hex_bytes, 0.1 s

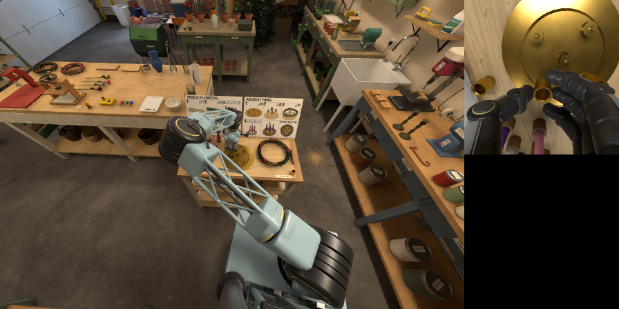R 4 880 670, 0 100 0, -22 0 -98, 24, tips 0 -23 176, 30 13 175, 0 25 179, -30 13 175. Camera 965, 0 83 56, 100 0 0

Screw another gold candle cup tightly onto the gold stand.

8008047FE8028007D1D5B80080080080080C80180080080080080C801
